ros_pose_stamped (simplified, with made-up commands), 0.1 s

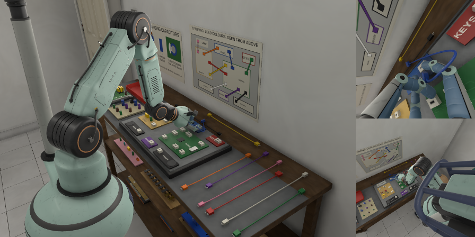R 538 182 73, 81 11 -58, -58 -4 -82, 34, tips 0 29 102, 20 12 146, -20 11 146. Base. Camera -118 -802 758, 43 76 -49, 84 -53 -8
pose: {position: {x: 0.5378, y: 0.1818, z: 0.0730}, orientation: {x: -0.658, y: 0.596, z: -0.297, w: 0.351}}
gripper: {position: 0.0341}
thumb: {thumb_x: 0.0000, thumb_y: 0.0287, thumb_z: 0.1025}
index: {index_x: 0.0202, index_y: 0.0116, index_z: 0.1461}
middle: {middle_x: -0.0204, middle_y: 0.0109, middle_z: 0.1464}
base: {forward: 0.0000, left: 0.0000, turn_left: 0.000}

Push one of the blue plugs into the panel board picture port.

pose: {position: {x: 0.5353, y: 0.1830, z: 0.0712}, orientation: {x: -0.693, y: 0.549, z: -0.322, w: 0.338}}
gripper: {position: 0.0342}
index: {index_x: 0.0203, index_y: 0.0117, index_z: 0.1462}
middle: {middle_x: -0.0203, middle_y: 0.0110, middle_z: 0.1465}
base: {forward: 0.0000, left: -0.0001, turn_left: 0.000}
